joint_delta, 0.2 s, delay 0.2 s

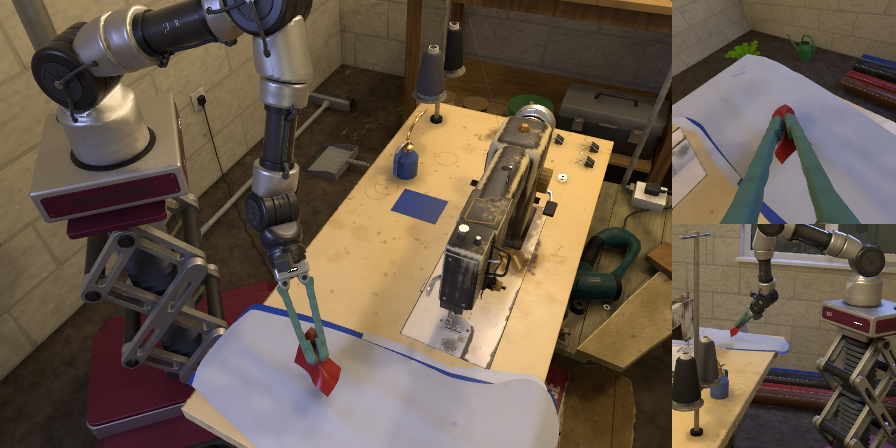R joints 28 64 -21 121 -150 42 25, 324 -485 85, 5 -77 -64, -100 -7 0, 1. Torso joints 281. Camera 264 -966 856, 16 70 -70, 96 -28 -5

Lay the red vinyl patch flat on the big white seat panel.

R530562500456503503527499
